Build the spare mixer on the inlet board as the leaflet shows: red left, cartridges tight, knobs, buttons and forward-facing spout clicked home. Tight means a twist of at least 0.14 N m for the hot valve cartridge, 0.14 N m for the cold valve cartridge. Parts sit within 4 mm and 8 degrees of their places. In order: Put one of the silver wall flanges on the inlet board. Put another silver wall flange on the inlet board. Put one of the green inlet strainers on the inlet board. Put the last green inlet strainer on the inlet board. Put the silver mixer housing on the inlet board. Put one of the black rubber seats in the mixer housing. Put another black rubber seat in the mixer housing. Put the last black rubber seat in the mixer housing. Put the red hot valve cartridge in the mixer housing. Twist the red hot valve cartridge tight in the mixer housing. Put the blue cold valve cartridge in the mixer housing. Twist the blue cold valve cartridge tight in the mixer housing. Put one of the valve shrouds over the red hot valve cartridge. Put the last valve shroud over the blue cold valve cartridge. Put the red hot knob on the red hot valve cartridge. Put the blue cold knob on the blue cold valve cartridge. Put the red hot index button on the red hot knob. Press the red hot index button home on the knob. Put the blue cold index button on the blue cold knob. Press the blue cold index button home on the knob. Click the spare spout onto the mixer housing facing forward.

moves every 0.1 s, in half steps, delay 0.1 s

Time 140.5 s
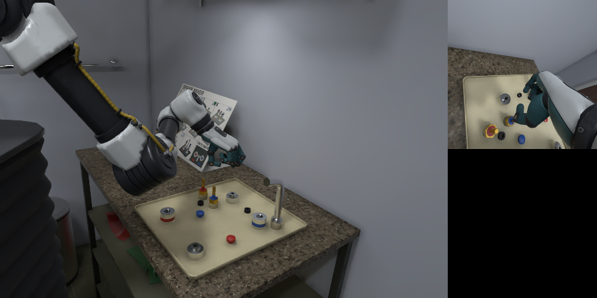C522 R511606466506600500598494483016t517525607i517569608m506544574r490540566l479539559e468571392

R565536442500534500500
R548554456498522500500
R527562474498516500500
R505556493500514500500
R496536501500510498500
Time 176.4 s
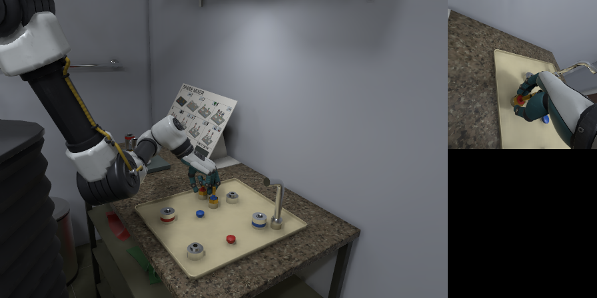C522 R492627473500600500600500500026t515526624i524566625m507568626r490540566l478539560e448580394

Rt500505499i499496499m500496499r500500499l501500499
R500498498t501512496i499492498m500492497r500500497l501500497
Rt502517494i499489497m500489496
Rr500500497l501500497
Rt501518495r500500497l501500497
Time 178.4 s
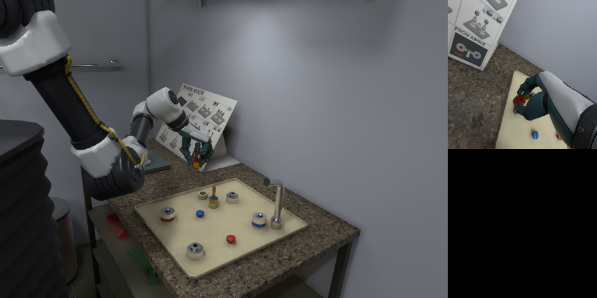C522 R484606486500600500589500546021t515530624i523565625m506566625r490543556l478542551e450579397

R457464570500426500500
R458480568500426500500
R455488569502426500500
R458494566502432502500
R464498557502442502500
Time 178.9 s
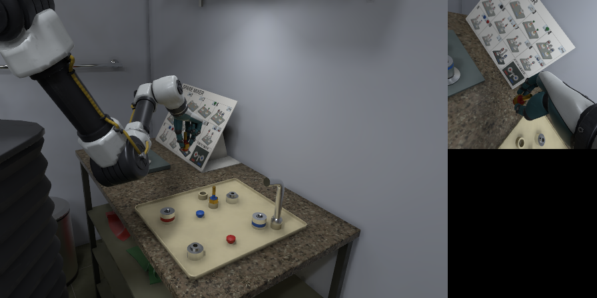C522 R472600506501600500536500593021t515530624i523565625m506566625r490543556l478542551e450576409

R472498544500454500500
R478498531500468500500
R487496518502482500500
R493496505502492500500
hold
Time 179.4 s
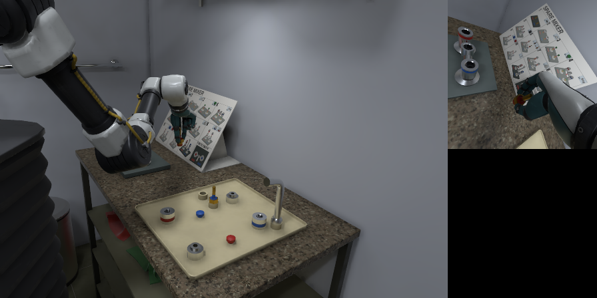C522 R467600514501600500511500599021t515530624i523565625m506566625r490543556l478542551e449573415

hold
hold
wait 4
B501500503
B504502513
B510506529
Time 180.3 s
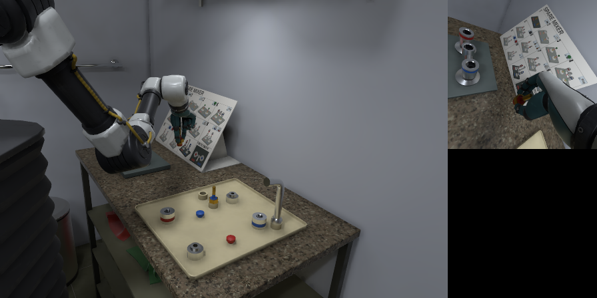C522 R466600514500600500510500599021t515530624i523565625m506566625r490543556l478542551e449573416

R496498501t501520493 B516509546
B521511559
B523513565
B523513565
B520511558
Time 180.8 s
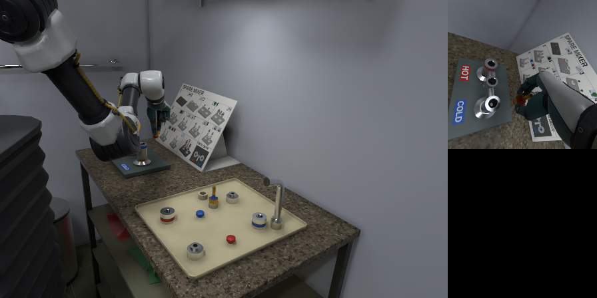C522 R438600536500600500494500600021t514530624i523565625m506566625r490543556l478542551e437573435

B516508546
B510505529
hold
hold
hold
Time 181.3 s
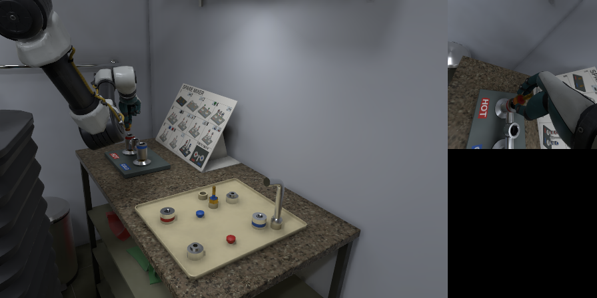C522 R411600550501600500480500598021t514530624i523565625m506566625r490543556l478542551e425573449

hold
hold
R496498501
hold
hold
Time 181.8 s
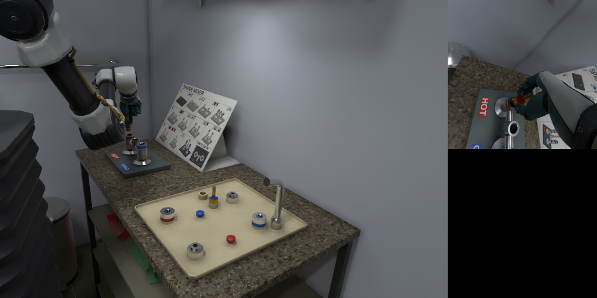C522 R412600549500600500480500598021t514530624i523565625m506566625r490543556l478542551e425573449

hold
hold
hold
R498498498
R500502500
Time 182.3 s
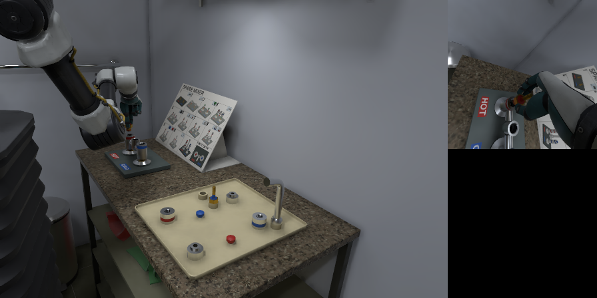C522 R412600549500600500480500598021t514530624i523565625m506566625r490543556l478542551e425573449

R502506500
R502508500
R500508498500502500500
R500508498
R498506498
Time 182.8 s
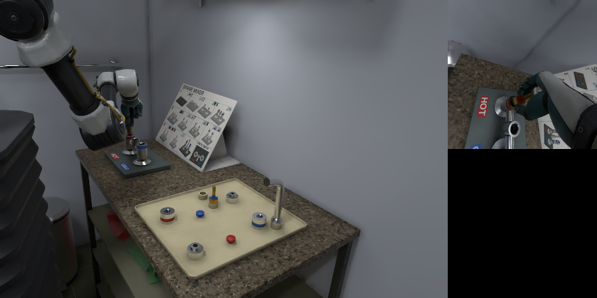C522 R412603550500600500481500598021t514530624i523565625m506566625r490543556l478542551e425573449

R498506498
R498508498
R498508498
R499508496
R499510496
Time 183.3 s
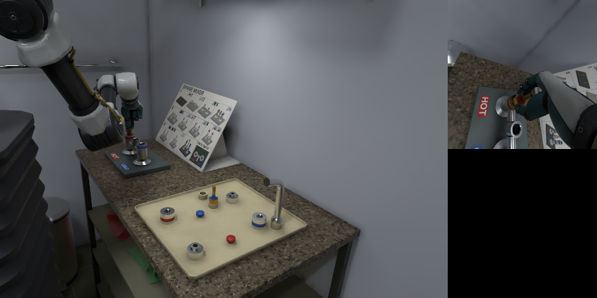C522 R412605550500600500481500598021t514530624i523565625m506566625r490543556l478542551e425574449

R498508498
R498504500
R498504498
R498496498
hold
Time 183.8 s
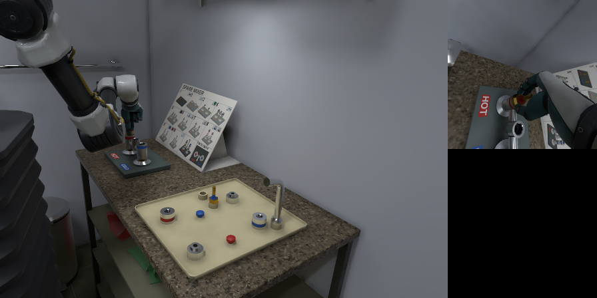C522 R412607550500600501481499598021t514529624i523564625m506566625r490543556l478542551e424574448

hold
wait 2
Rt503520494
hold
R498498500500522500500t503521493i499490497m500490496
R498498500500550500500
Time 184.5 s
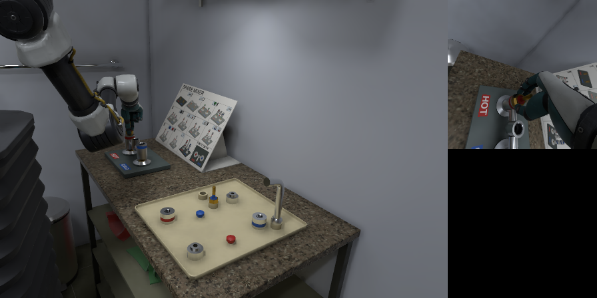C522 R413607550500600500483500598021t514529624i523564625m506566625r490543556l478542551e425574448

R496498499500576500500
R494498499500594500500
R494498501500602500500
R496498501500604500500
R498498500500604498500
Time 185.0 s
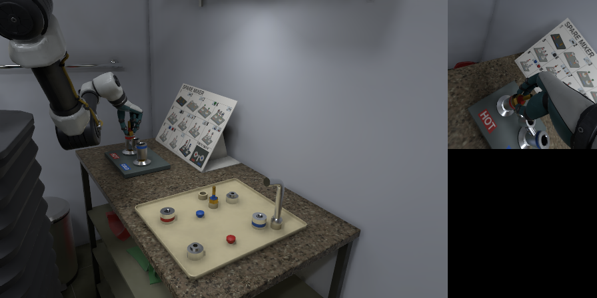C522 R412607550499600500554500584020t513530624i524564625m506566625r490543556l478542551e409575450

R498498500500604498500
R498498500500602500500
R498498500500598500500t506520494
R498498498498588500500t503509498i499495499m500495499
R498498498498576500500t500499500i500501500m500501500
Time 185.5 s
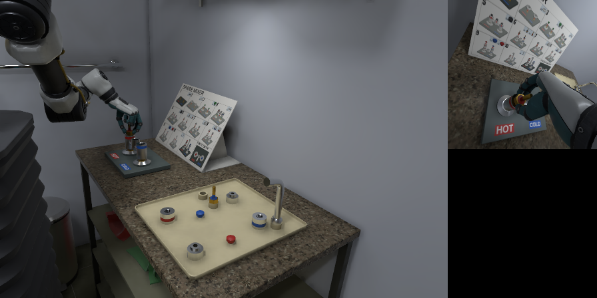C522 R412607550500600500599500511020t513530624i524564625m506566625r490543556l478542551e395562465

R498498498500548500500t500498500i500502500m500502500
R499498496500510500500t500496500i500504500m500504500
R499496496500472500500t502489500i500510500m500510500r500498502l500499502
R499496496500442500500m501510500r500499504l501498503
R499496494500424500500m501505500r500497504l501498505
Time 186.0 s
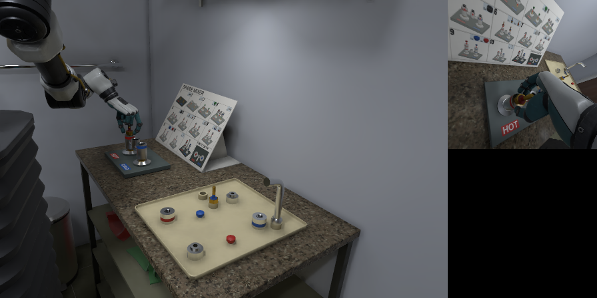C522 R412607551500600500600500497037t513522624i524572625m506574625r490542557l478541552e393554472

R499496496500410500500t501498500r500499506
R498496498500396500500m500499500r500500504
R498498498500384500500m500499500r500500504l500500502
R501496496500378500500
R501496496502380500500r500500502l500500502
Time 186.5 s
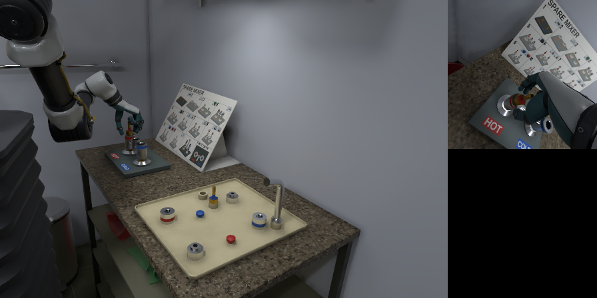C522 R412607550500600499564501577044t514518624i524576625m506576625r490541564l479539557e402572454

R498496498502382500500r500500501
R498496498500384500500r500500501
R498496500500390502500l500500501
R498496498500394502500
R498496498500396502500
